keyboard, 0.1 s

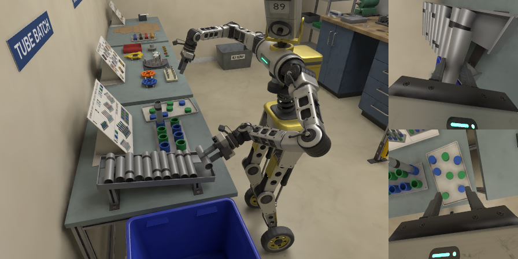R -103 598 1527, -41 91 -9, -20 0 98, 56. L 11 733 875, -85 45 -26, 42 89 15, 35. Base. Camera 1665, -2 55 83, 100 4 0

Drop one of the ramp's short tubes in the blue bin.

L> a9 r7 s26 i1 q4 l3 x33
